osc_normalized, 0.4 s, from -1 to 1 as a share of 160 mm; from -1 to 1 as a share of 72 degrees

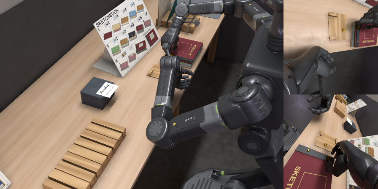R 481 -321 55, 0 0 -100, 18 98 0, 12, tips 17 27 107, 17 66 108, 7 43 74, -10 40 66, -22 40 59. L 321 -135 89, -57 -73 -38, -57 1 82, 18, tips 15 -30 125, 21 -64 126, 4 -63 126, -12 -64 122, -27 -66 109. Base. Camera 5 1027 1016, 33 -68 -66, -90 -43 0

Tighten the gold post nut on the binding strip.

[-0.003, 0.012, 0.000, 0.004, 0.001, 0.541, 0.75, 0.000, 0.000, 0.000, 0.000, 0.000, 0.000, 0.000, 0.000, 0.000, 0.000, 0.000, 0.000, 0.005, -0.006, 0.006, 0.003, 0.000, -0.001, 0.000, 0.000, 0.000, 0.62, 0.000, 0.000, 0.000, 0.000, 0.000, 0.000, 0.000, 0.000, 0.000, 0.000, 0.000, 0.000, 0.000, 0.000, 0.000, 0.000, 0.000, 0.000]
